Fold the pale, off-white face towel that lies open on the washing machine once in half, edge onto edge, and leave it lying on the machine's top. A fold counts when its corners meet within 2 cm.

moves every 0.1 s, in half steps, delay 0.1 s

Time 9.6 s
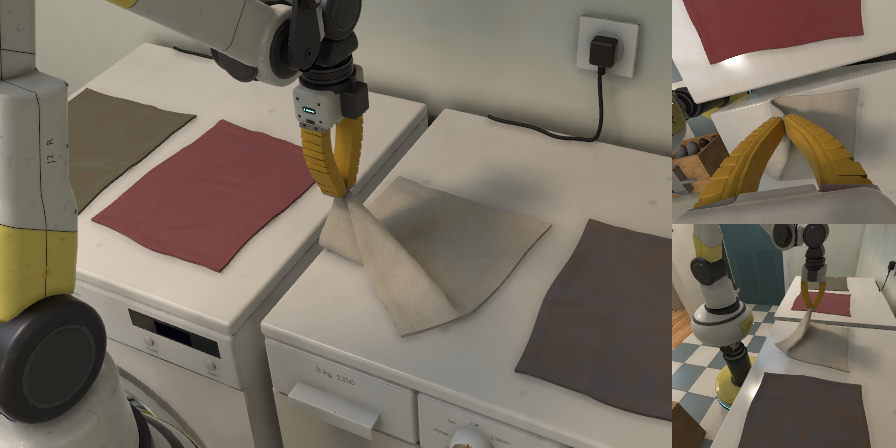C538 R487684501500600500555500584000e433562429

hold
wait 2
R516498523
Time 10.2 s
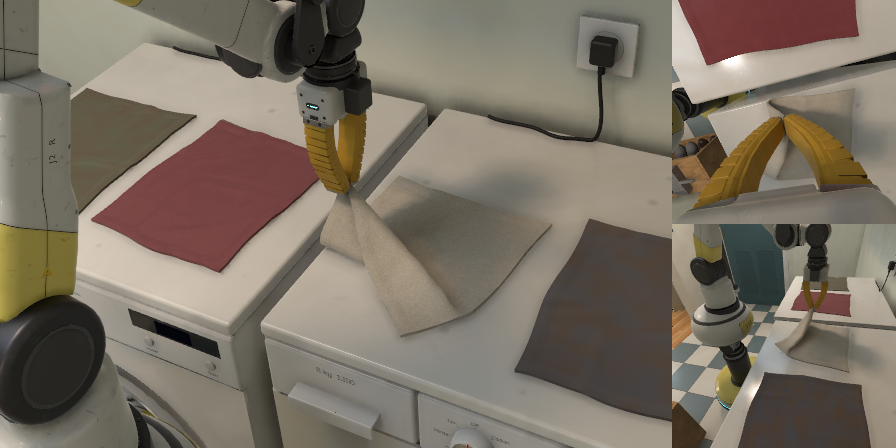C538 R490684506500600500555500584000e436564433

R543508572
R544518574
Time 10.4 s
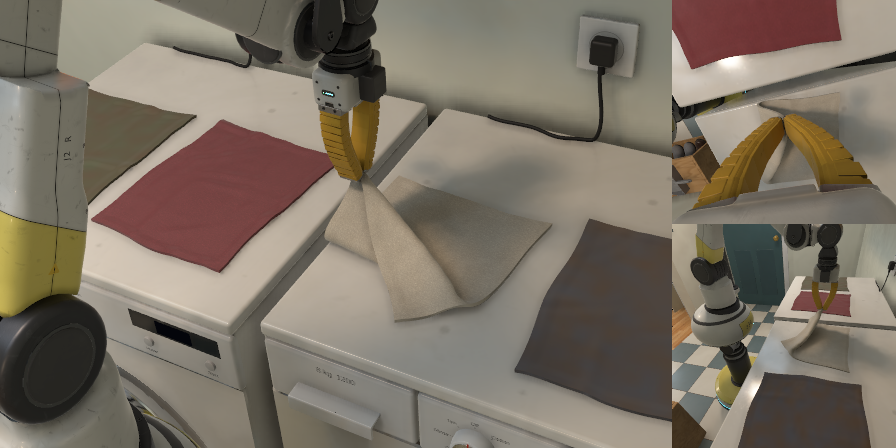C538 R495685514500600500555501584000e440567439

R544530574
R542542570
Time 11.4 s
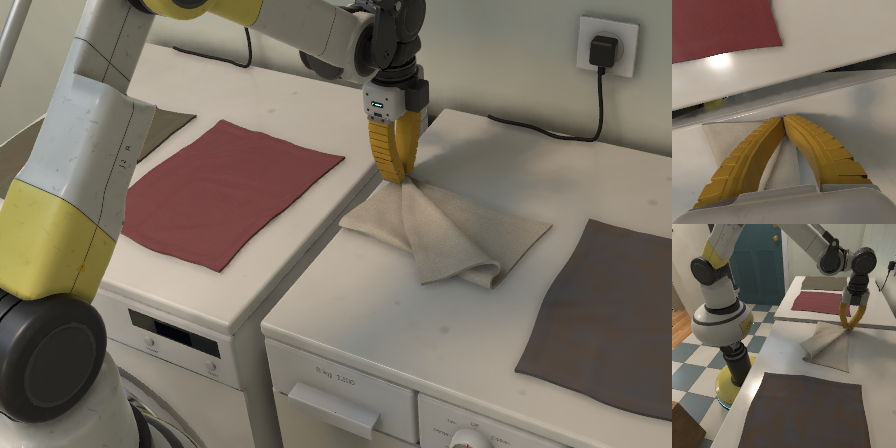C538 R507704534500600500555500584000e454585459

hold
hold
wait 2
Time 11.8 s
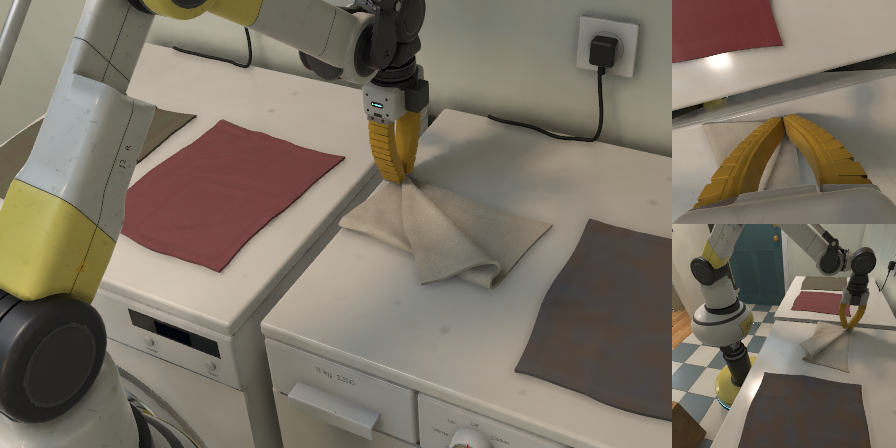C538 R507704534500600500555500584000e454585459

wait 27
R500500500500500500536
hold
hold
hold
hold
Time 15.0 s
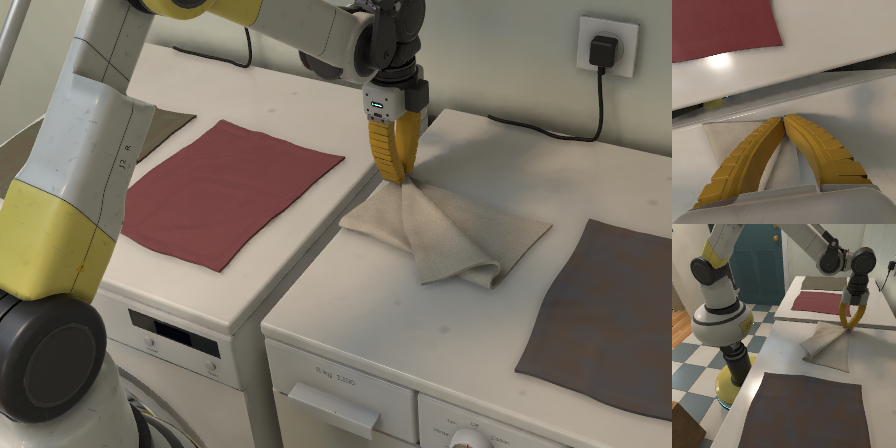C538 R507704534500600500555500584013e454585459

hold
hold
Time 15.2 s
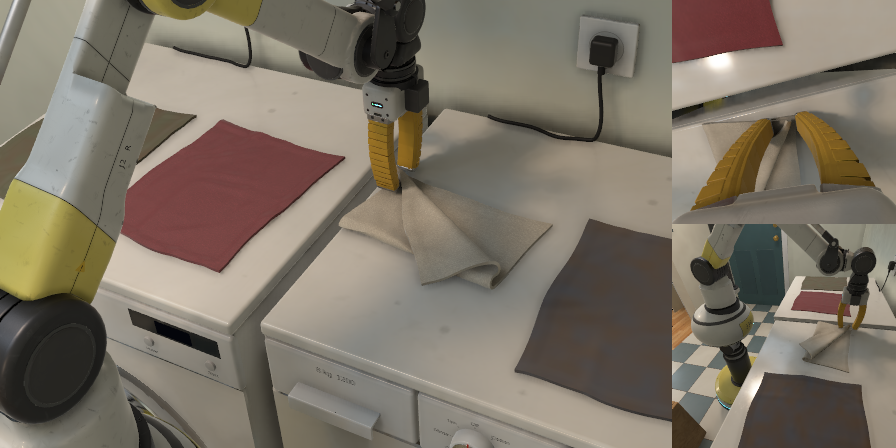C538 R507704534500600500555500584036e454585459

hold
R501486495
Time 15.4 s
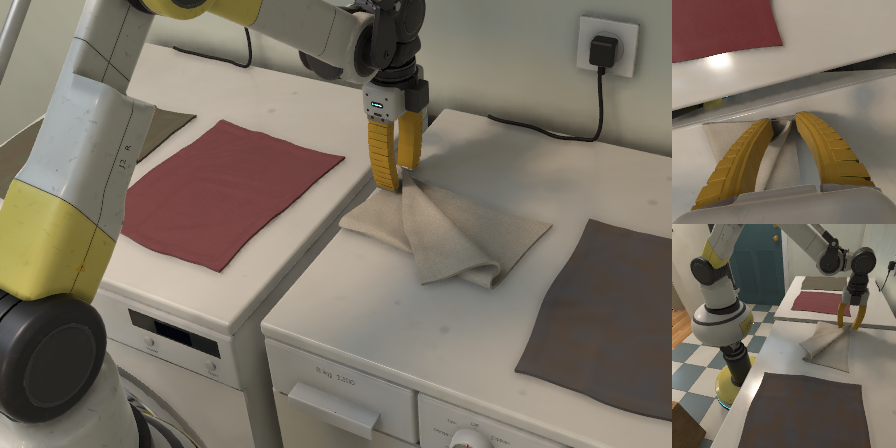C538 R507704534500600500555500584037e454585459

R502460483
R504442459500506500500
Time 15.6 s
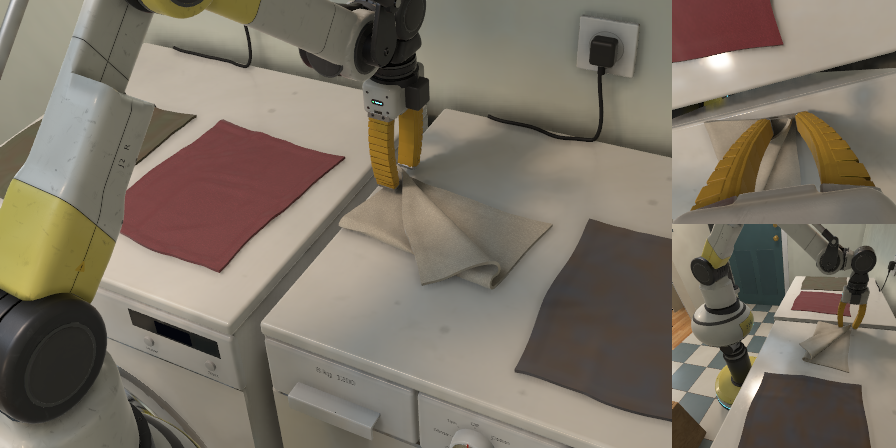C538 R507702533500600500555500584037e453584458

R508446429500516500500
R511460406500522500500
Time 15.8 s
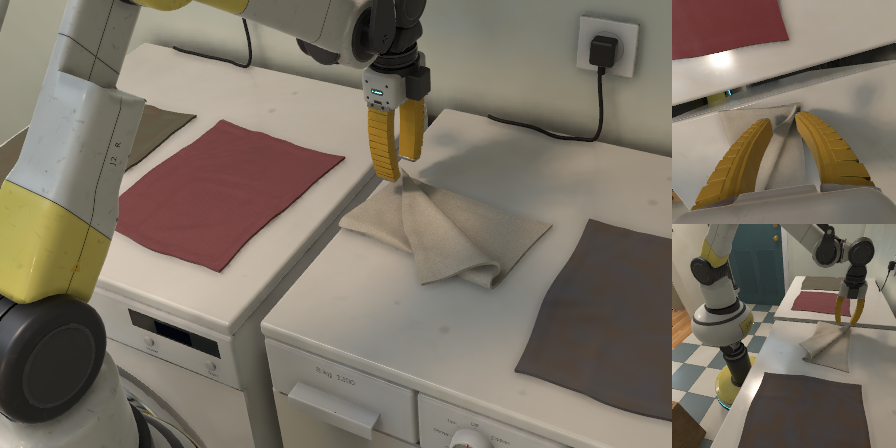C538 R508694525500600500559500580037e450577451

R509474396500524500500
R510486393498526501500
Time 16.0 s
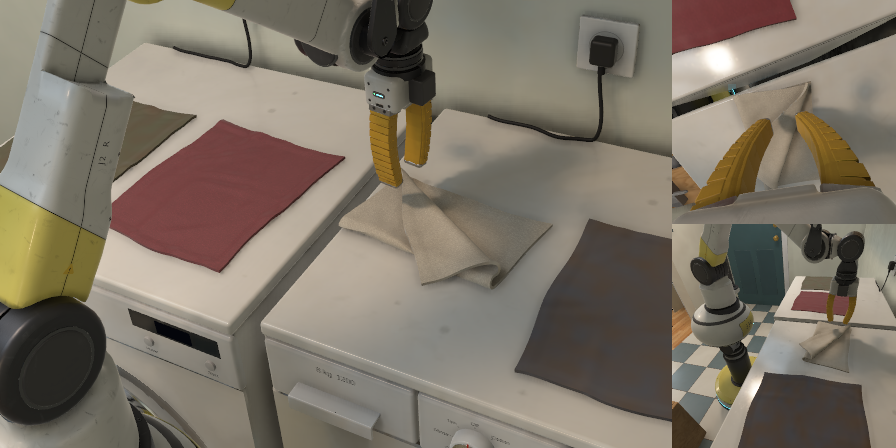C538 R509691514500600501566499575037e448572443

R512496392498526501500
R512502392497526499500
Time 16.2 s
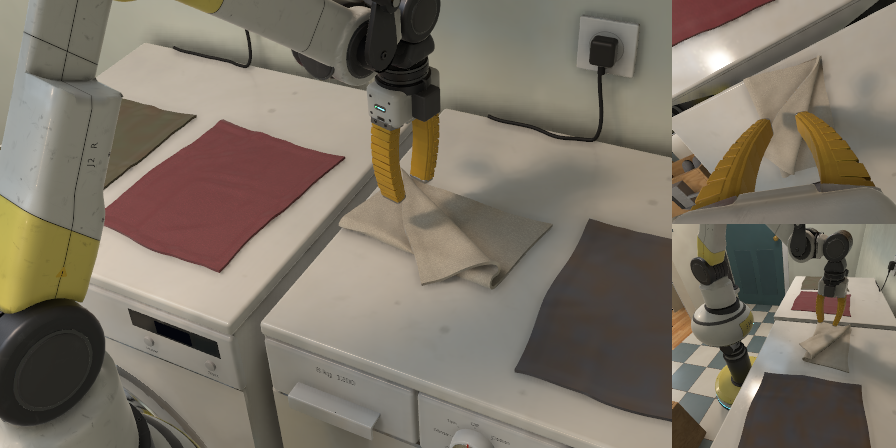C538 R510690502500600501574500568037e447569437

R511506395497526499500
R510510400497526499500
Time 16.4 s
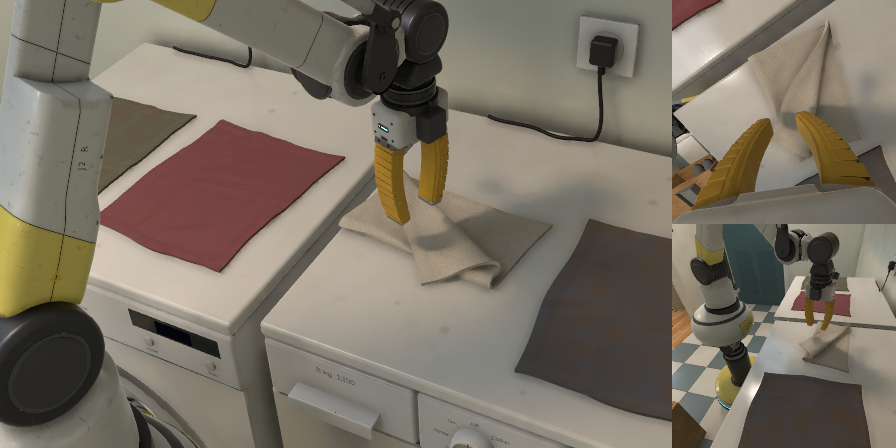C538 R511690494500600501578499562037e446568435

R509512419498524501500
R505510444498520501500
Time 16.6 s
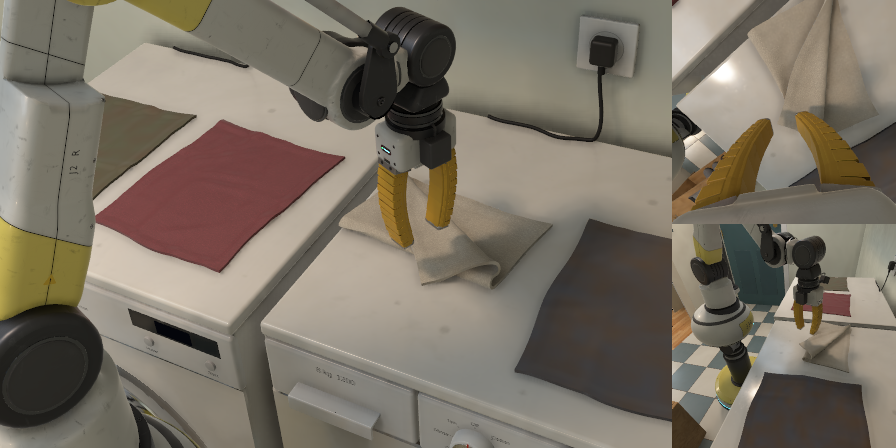C538 R512692483500600501584499555037e445566430

R503506468
R501502486497504499500
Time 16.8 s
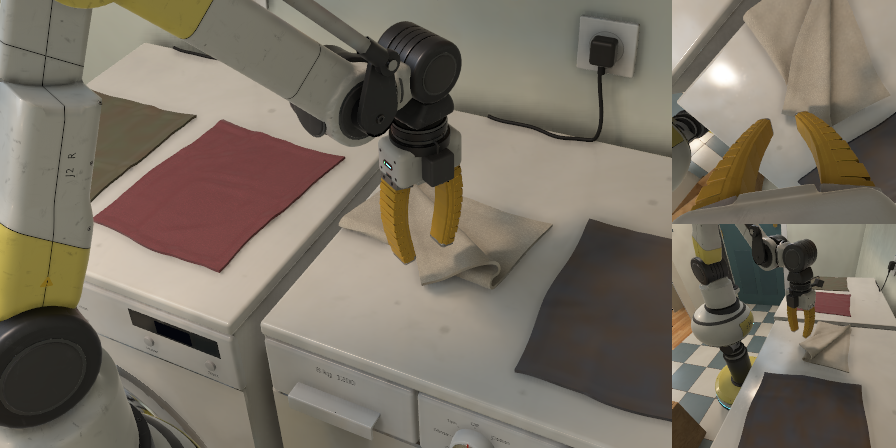C538 R512693478500600501587500549037e445565427

R501502495
hold
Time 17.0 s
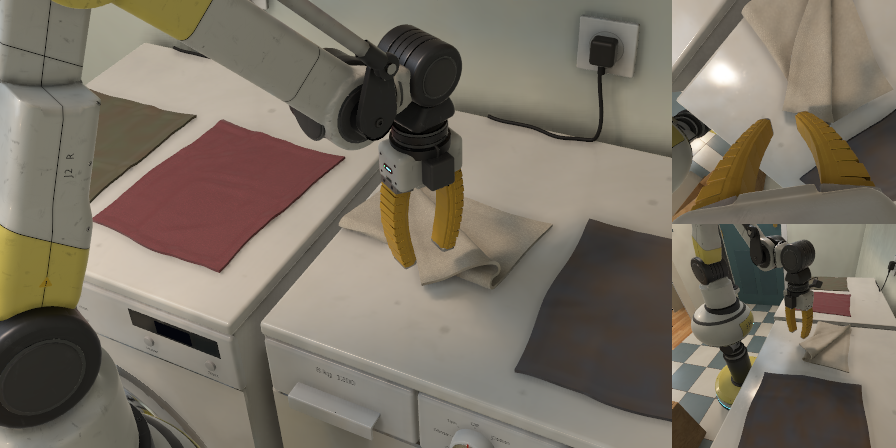C538 R512693477500600500588500548037e445565427

hold
hold
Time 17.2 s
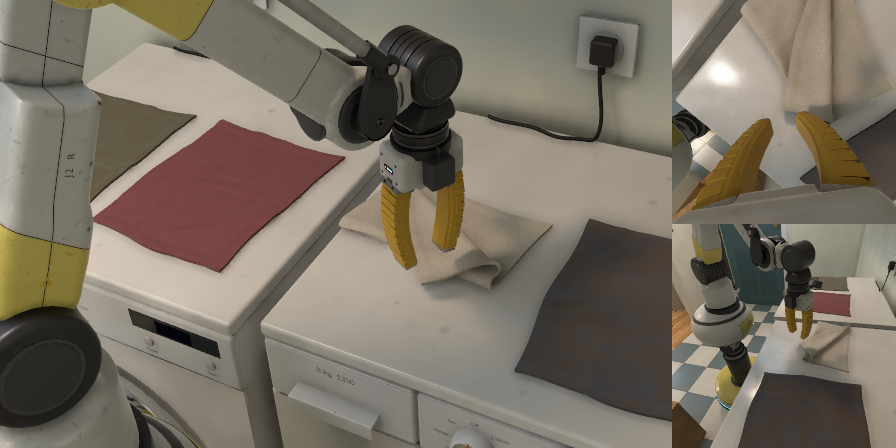C538 R513693477500600500588500548037e445565427

R498524504
R496548505
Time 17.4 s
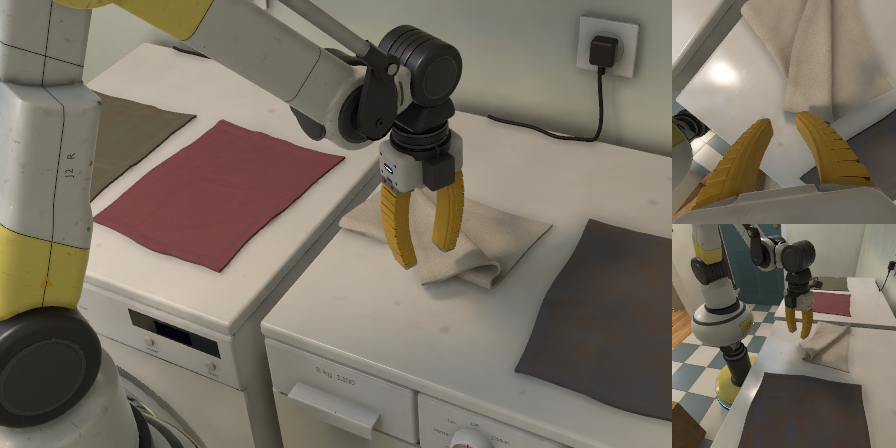C538 R512693477500600500588500548037e445565427

R498554504
R498546501
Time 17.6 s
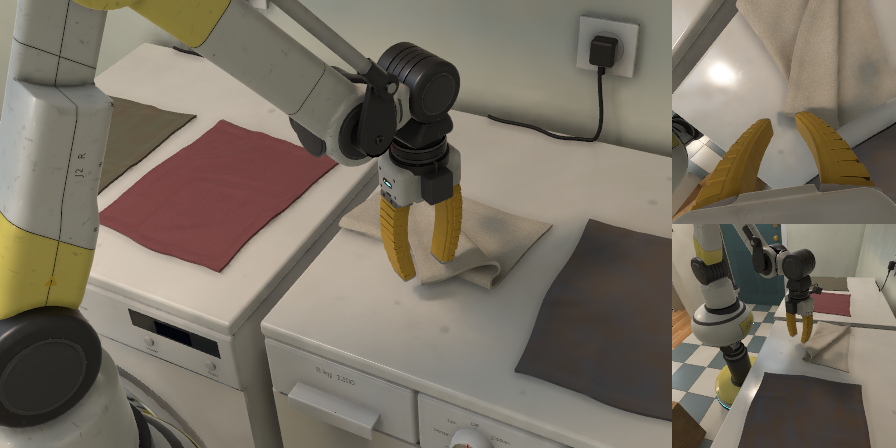C538 R512700478500600500588500548037e448567429

R500536500
R503526501500498500487
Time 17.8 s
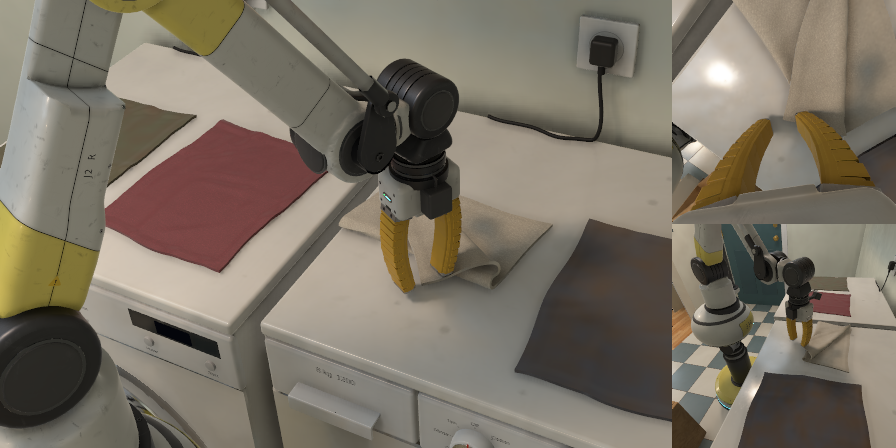C538 R512704478500600500588500548037e451569432

R503512501
R506504503500500500475
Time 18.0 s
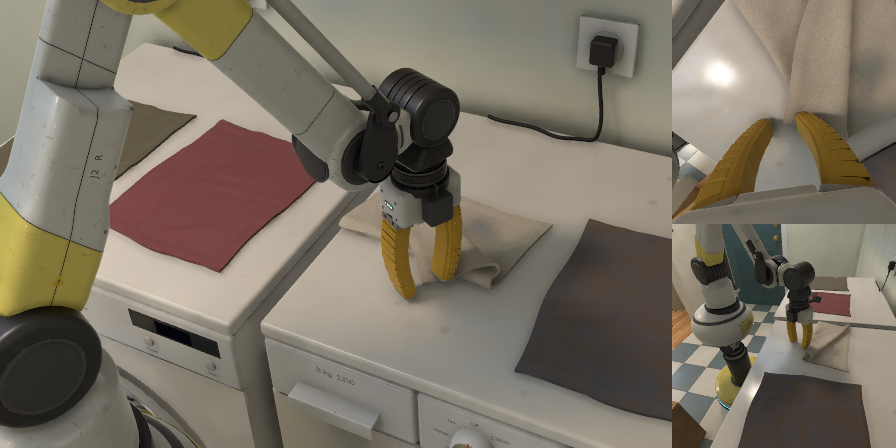C538 R512706478500600500587499549036e453570433

R510504506
R513504506498500501464
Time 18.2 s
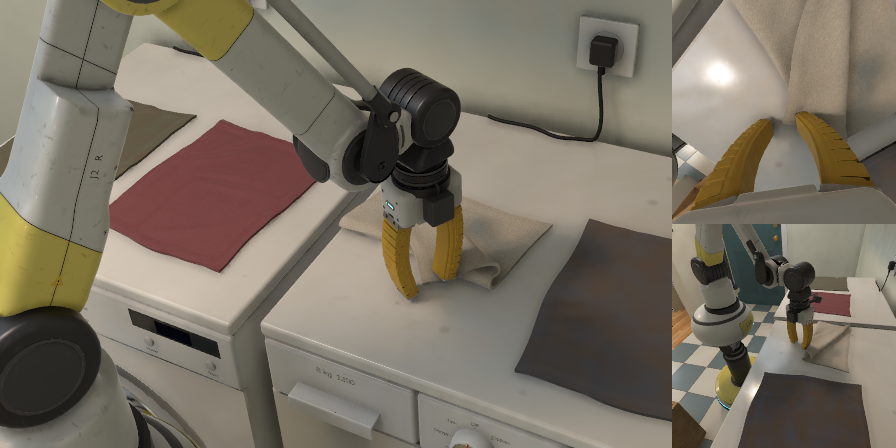C538 R513706478501600500587499549035e453570434

R513502506
R511502507
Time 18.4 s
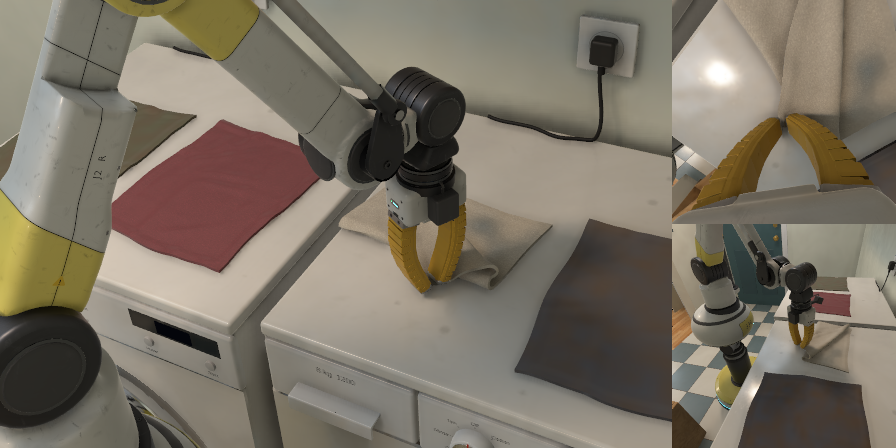C538 R514707479500600500587500549001e454571434

R507500505
R504498502
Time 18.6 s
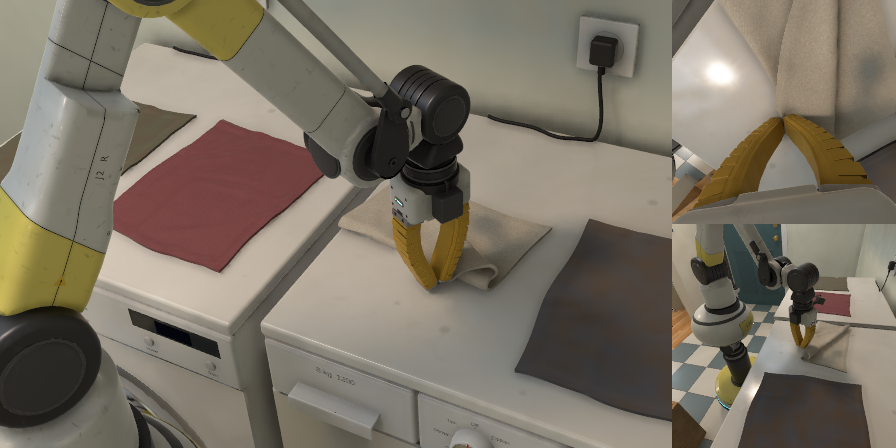C538 R515707480500600500587500549000e455571435

R504480502
R509458504
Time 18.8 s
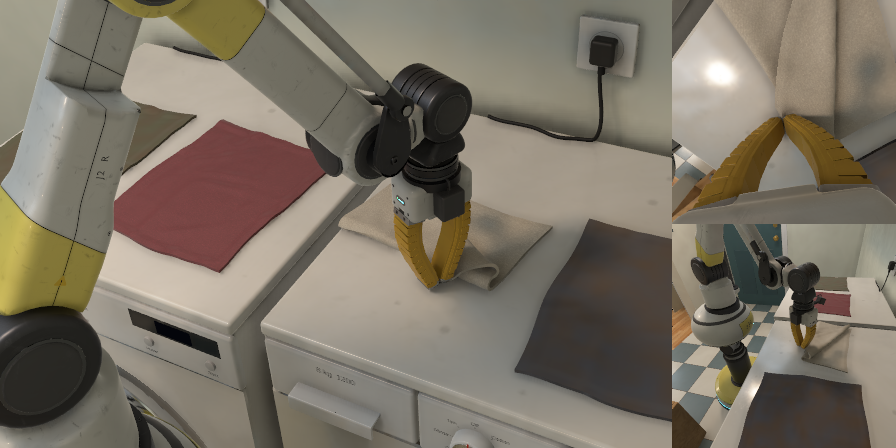C538 R516706480500600500587500549000e455571435

R519442510
R533436518
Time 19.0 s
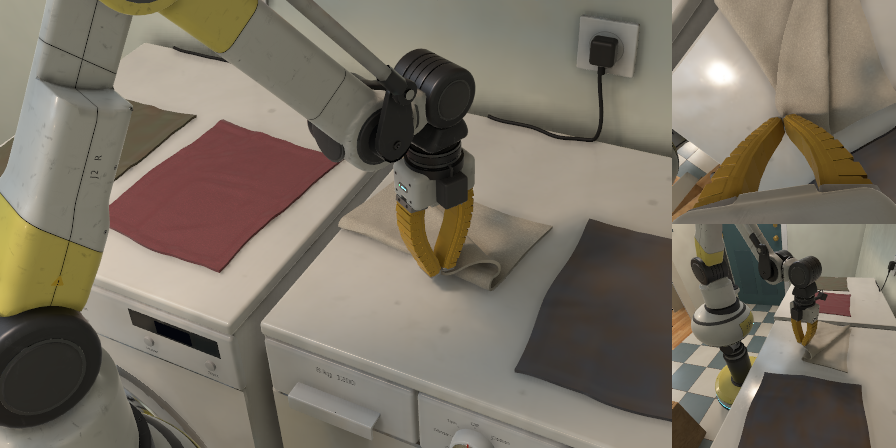C538 R517700480500600500587500549000e453570433

R547442526
R555452528
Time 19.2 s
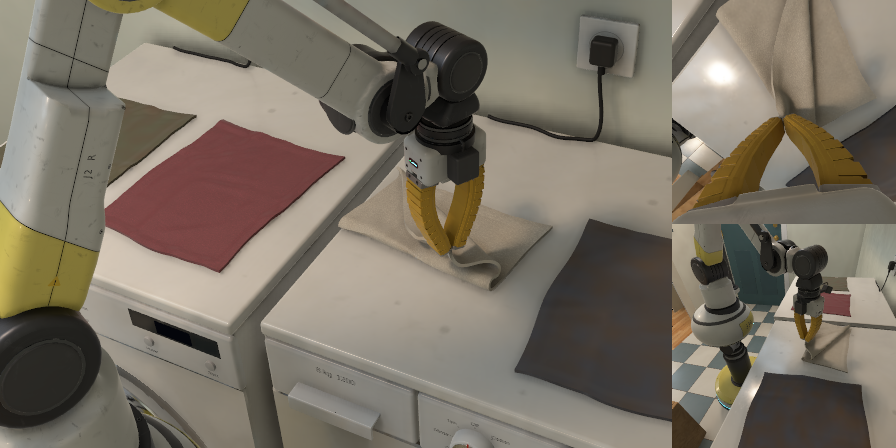C538 R521693483500600499587500549000e451569432

R555466528
R546480524
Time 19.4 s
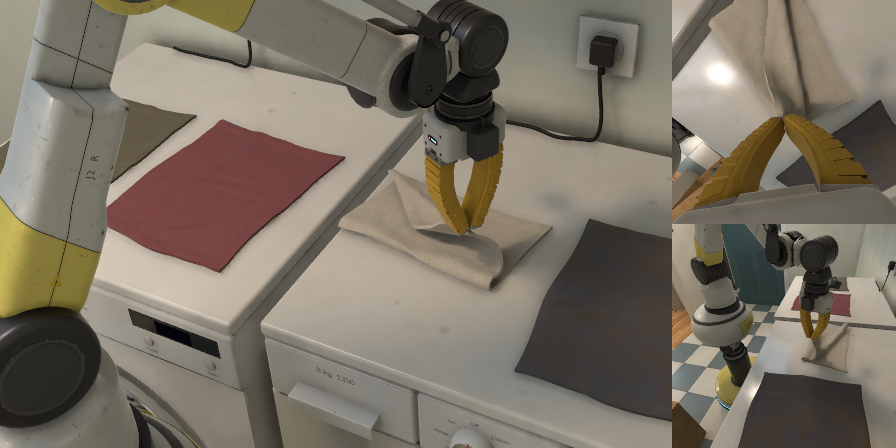C538 R527689486500600499587501549000e452569432

R527490515
R510496506
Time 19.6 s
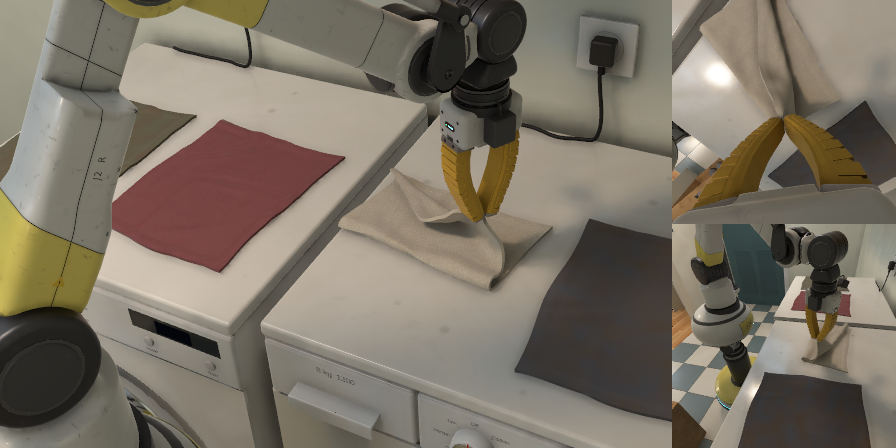C538 R531687488500600499587501549000e454571433

hold
hold
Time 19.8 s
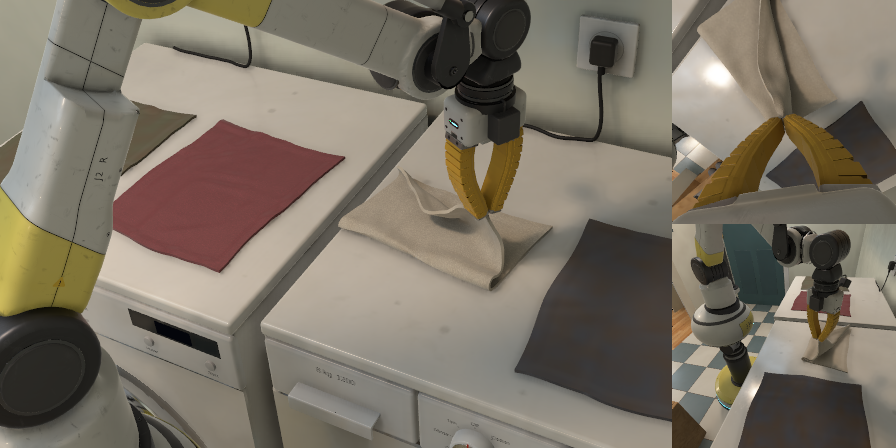C538 R532687488500600499587500549000e455571433

hold
R500500500
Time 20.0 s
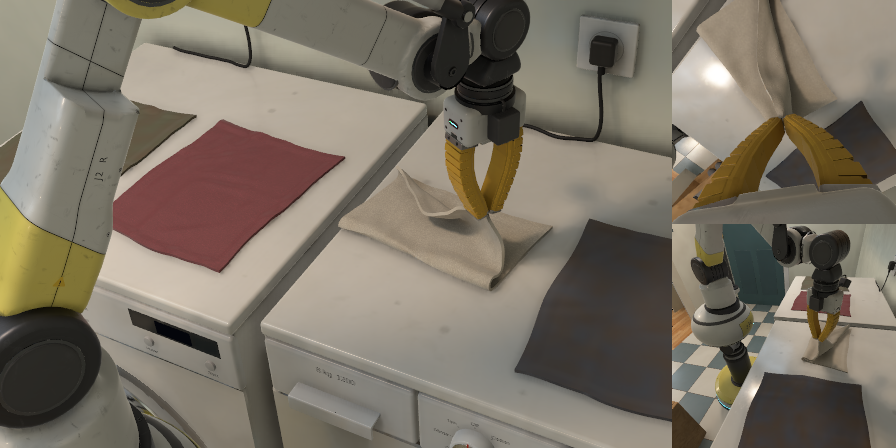C538 R532687488500600500587500549000e455571433

hold
hold
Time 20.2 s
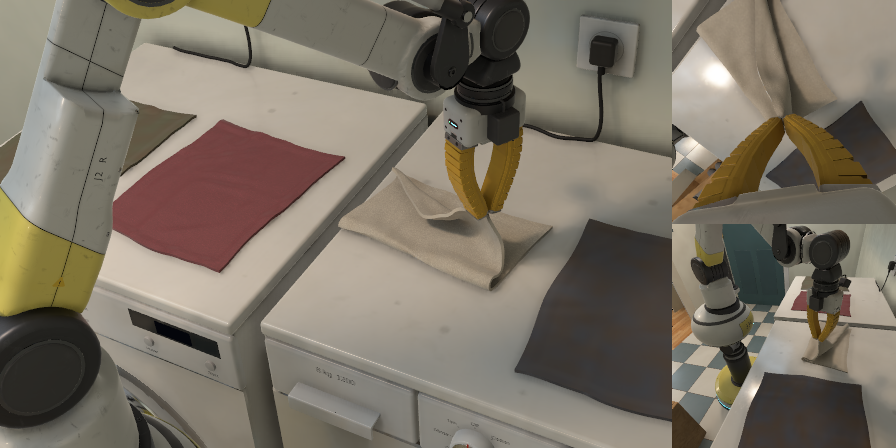C538 R532687488500600500587500549000e455571433

hold
hold
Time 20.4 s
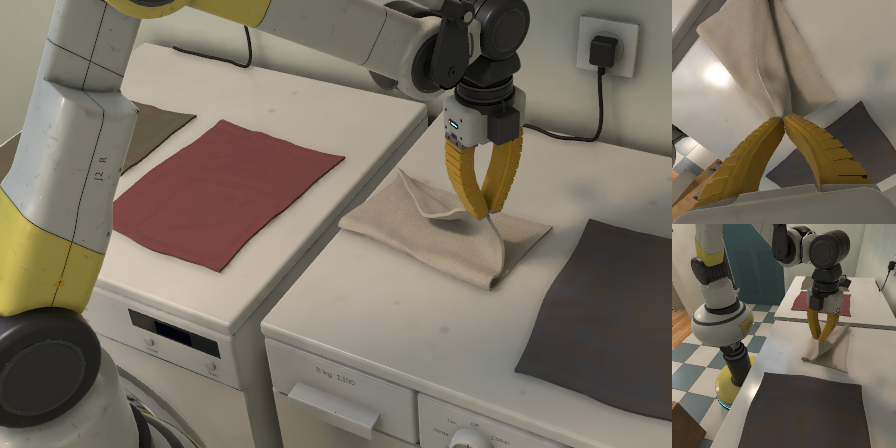C538 R532687488500600500587500549000e455571433

hold
hold
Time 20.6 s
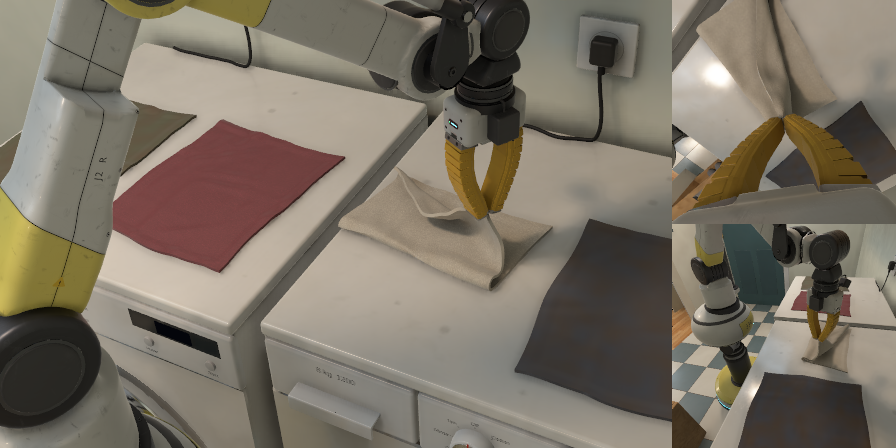C538 R532687488500600500587500549000e455571433

hold
hold
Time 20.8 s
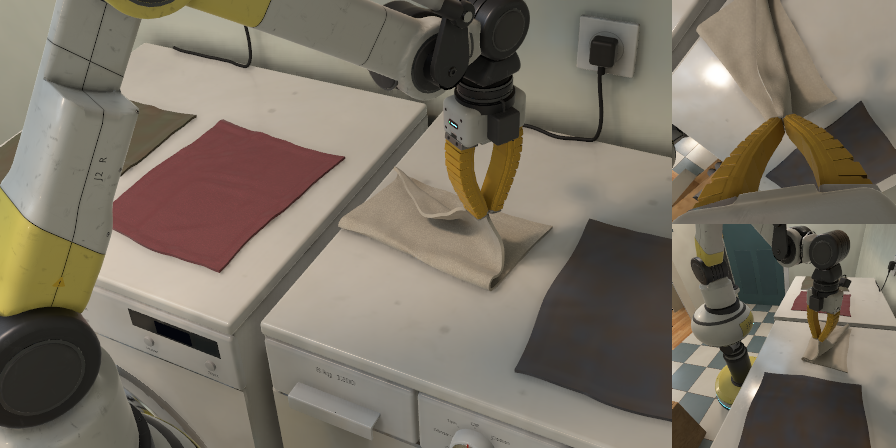C538 R532687488500600500587500549000e455571433

hold
hold
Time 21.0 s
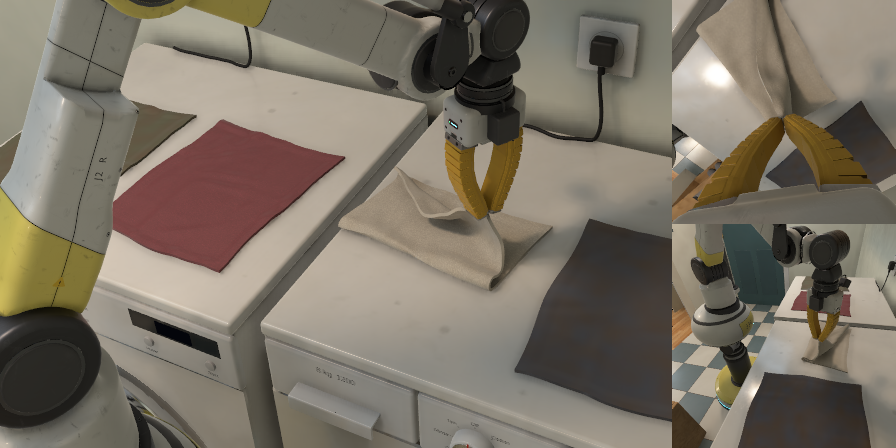C538 R532687488500600500587500549000e455571433

hold
hold
hold
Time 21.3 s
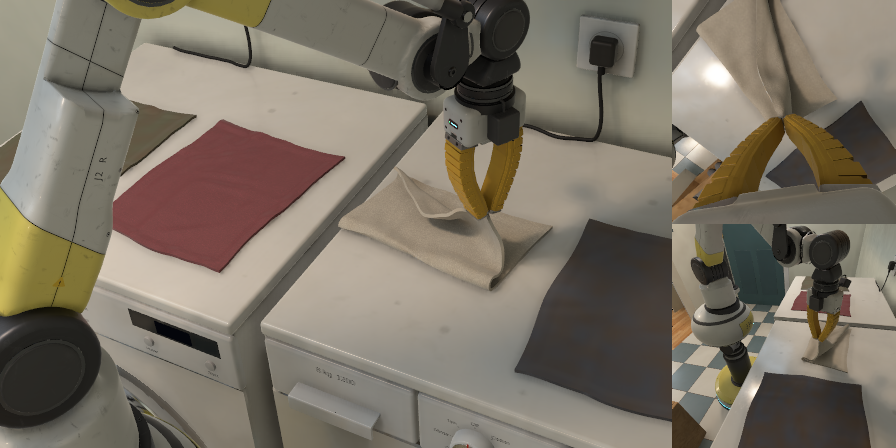C538 R532687488500600500587500549000e455571433

hold
hold
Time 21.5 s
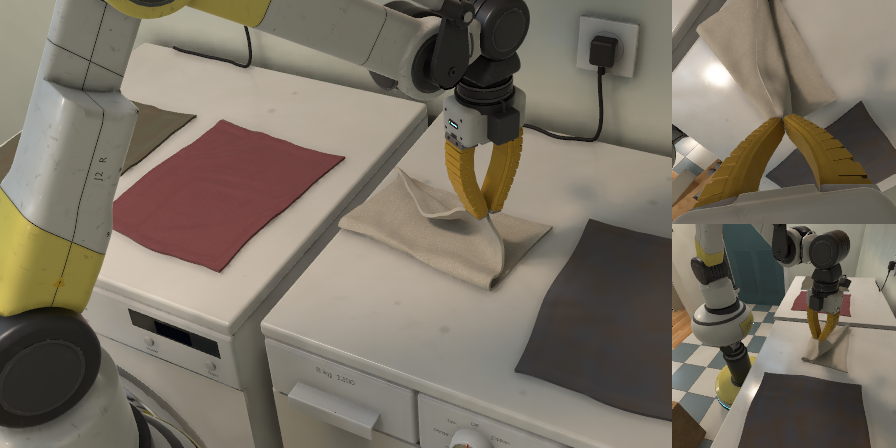C538 R532687488500600500587500549000e455571433

hold
hold
hold
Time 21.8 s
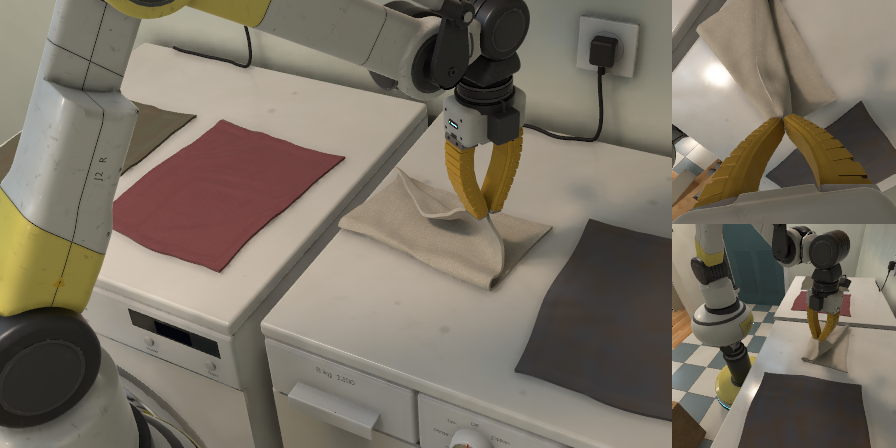C538 R532687488500600500587500549000e455571433

hold
hold
hold
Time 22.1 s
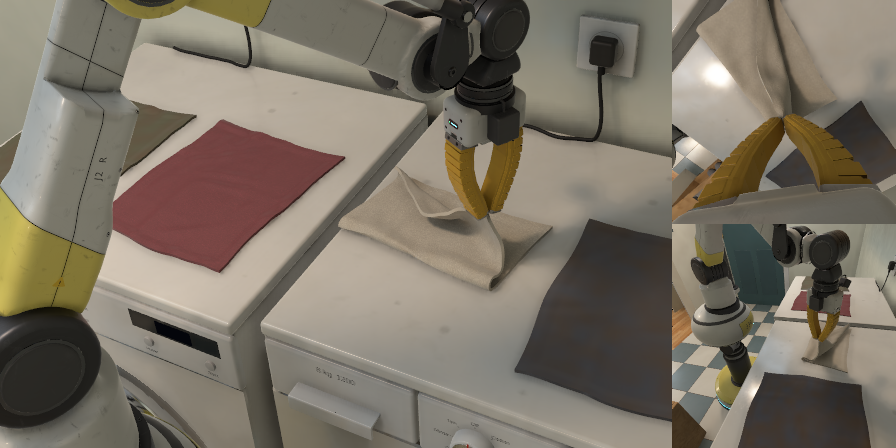C538 R532687488500600500587500549000e455571433

hold
hold
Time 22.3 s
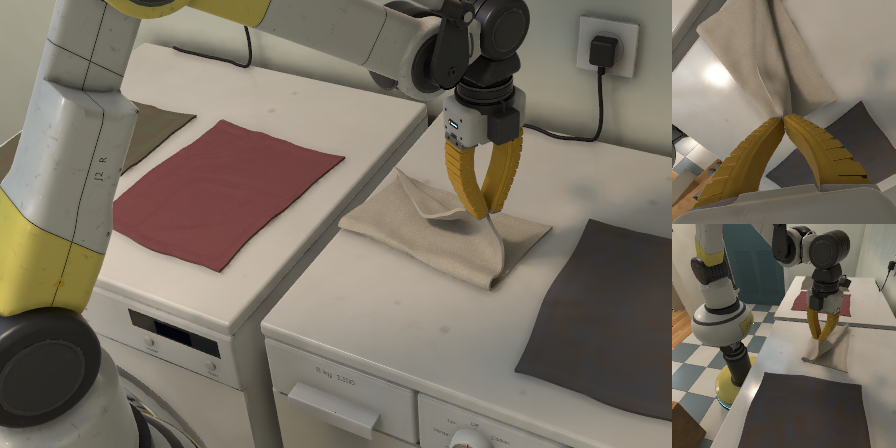C538 R532687488500600500587500549000e455571433

hold
hold
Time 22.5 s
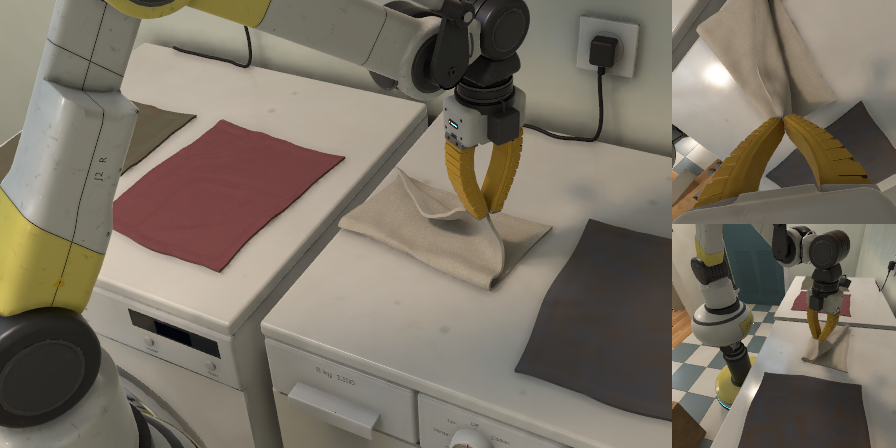C538 R532687488500600500587500549000e455571433

hold
hold
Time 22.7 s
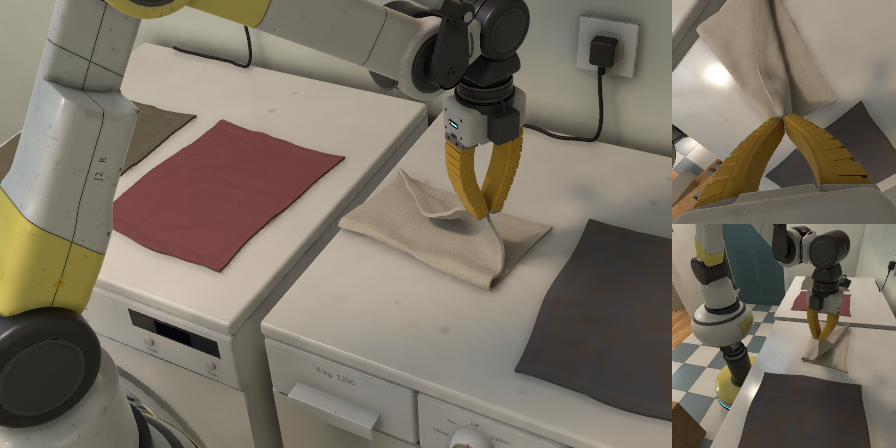C538 R532687488500600500587500549000e455571433

hold
hold
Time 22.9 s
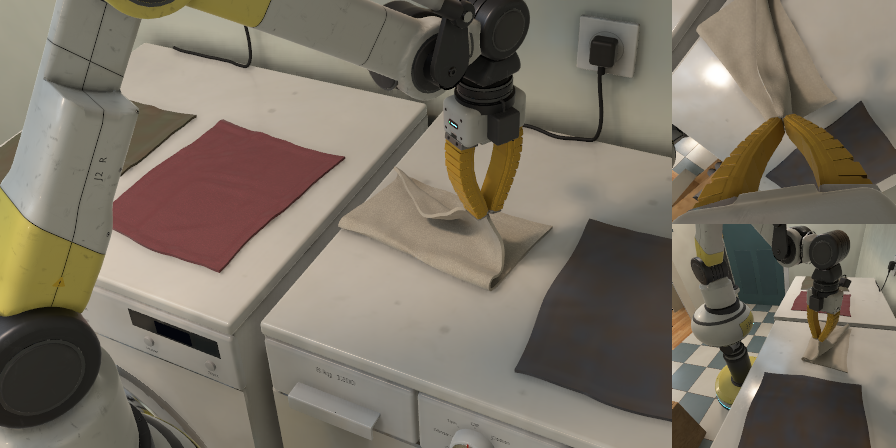C538 R532687488500600500587500549000e455571433

hold
hold
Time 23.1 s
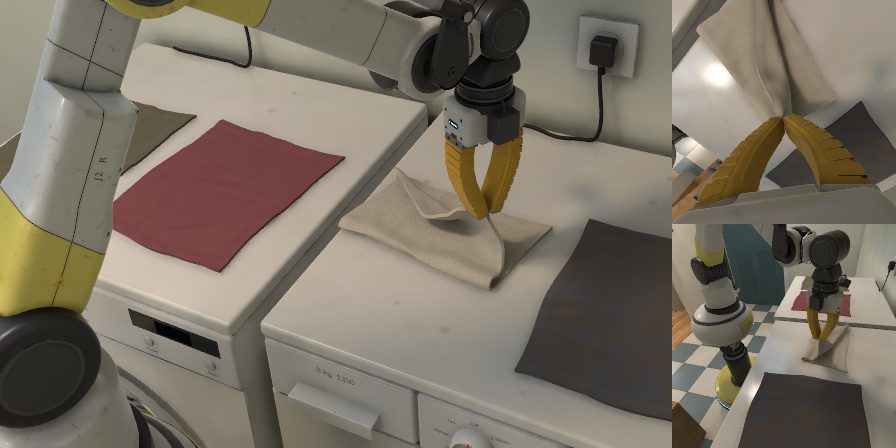C538 R532687488500600500587500549000e455571433

hold
hold
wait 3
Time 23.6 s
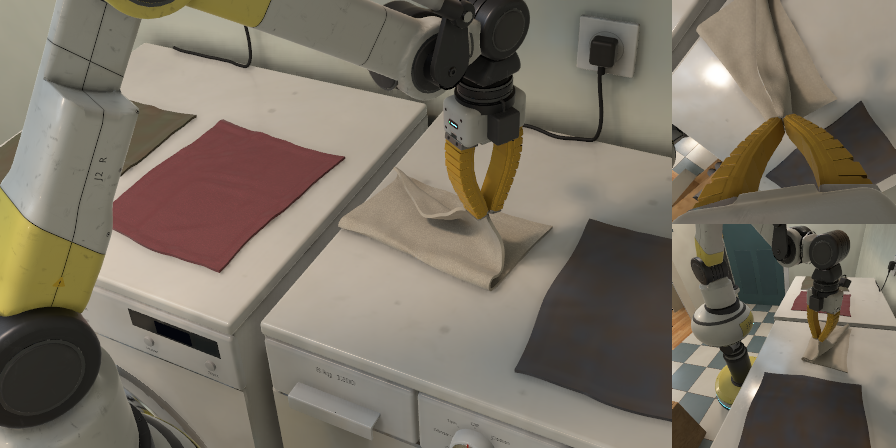C538 R532687488500600500587500549000e455571433

hold
hold
hold
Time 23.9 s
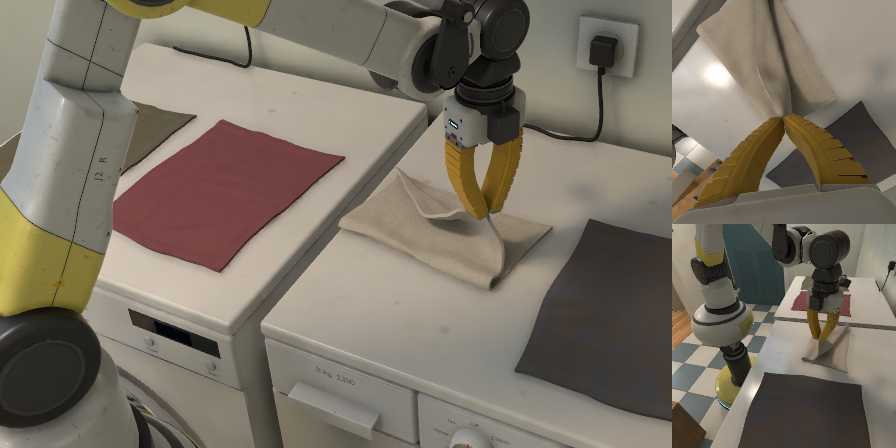C538 R532687488500600500587500549000e455571433

hold
hold
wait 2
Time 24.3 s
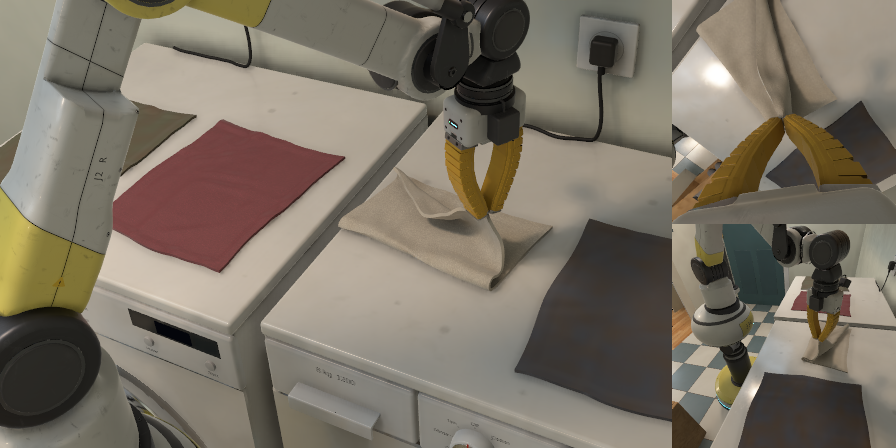C538 R532687488500600500587500549000e455571433

hold
hold
R523498512
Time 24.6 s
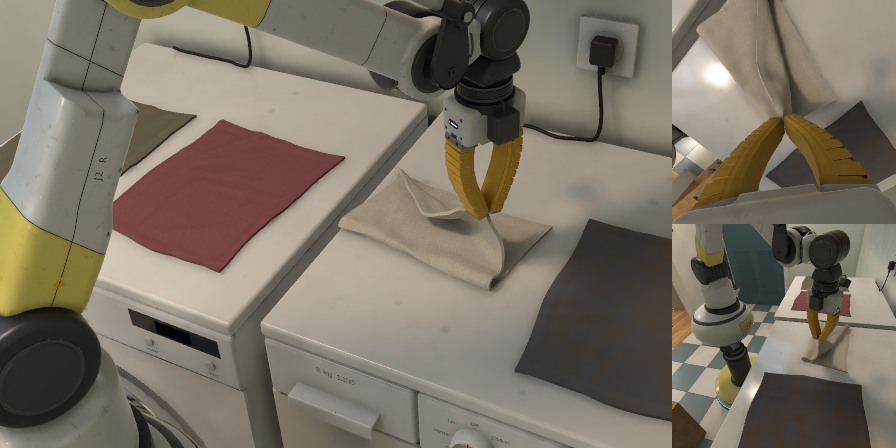C538 R532687488500600500587500549000e455571433

R548498523
R564510530
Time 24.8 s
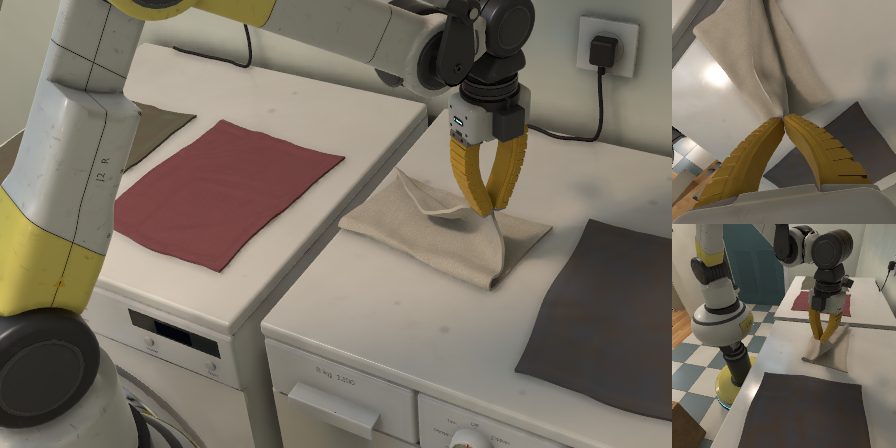C538 R537686491500600500587500549000e458573435

R566522531
R562538531
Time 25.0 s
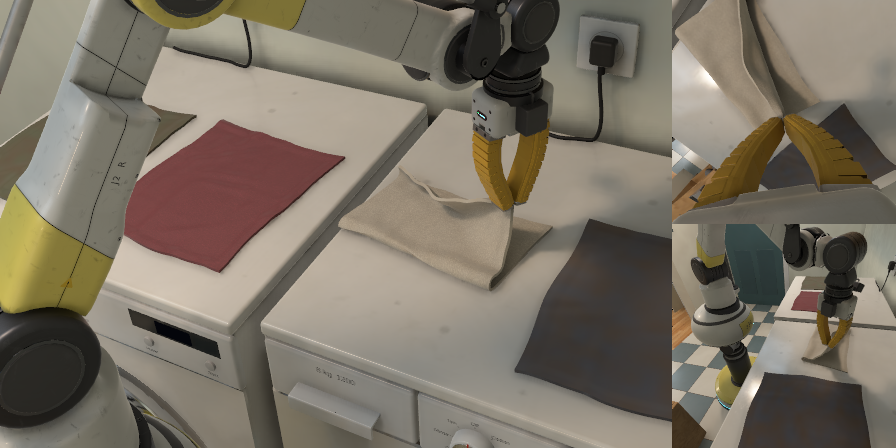C538 R544689494500600499587501549000e464578439

R556550530
R540552521
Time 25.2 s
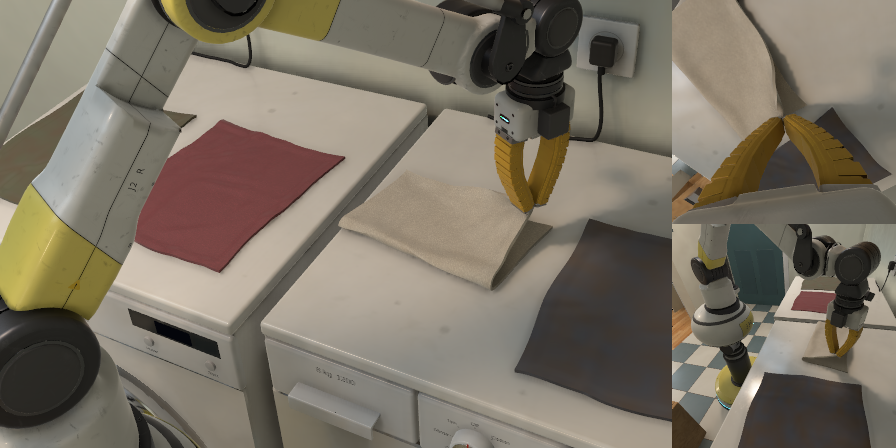C538 R549693497499600499587501549000e467581441

R528552512
R516542507
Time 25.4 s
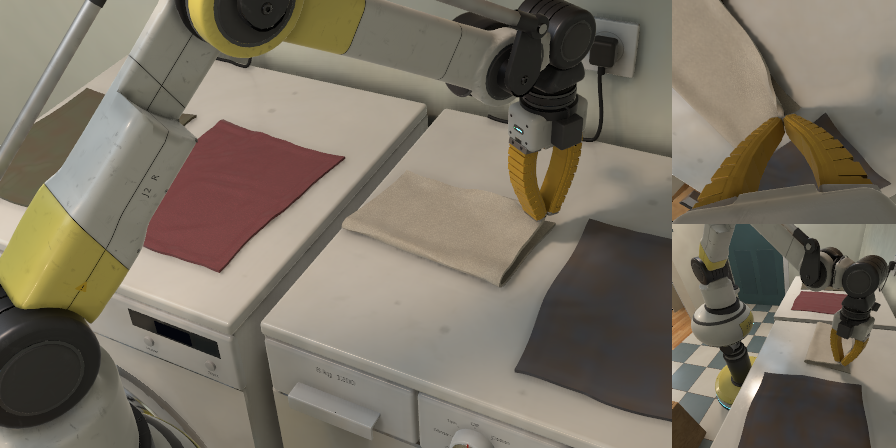C538 R553700499500600499587501549000e473588444

R506530503
R501516502
